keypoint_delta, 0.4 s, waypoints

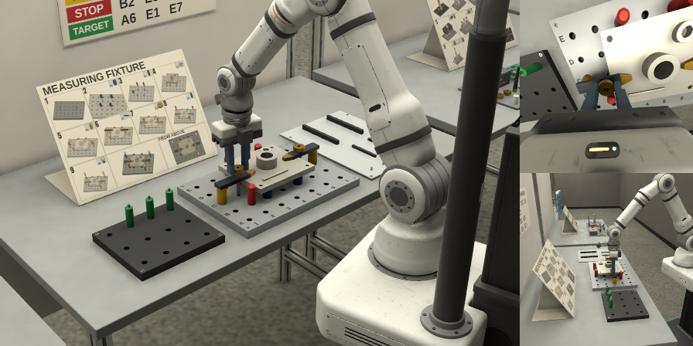R -56 847 1577, 0 100 -1, 84 0 54, 28. Camera 949, 0 48 88, 100 0 0

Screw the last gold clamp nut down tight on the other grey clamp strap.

R500506500524500515476500485
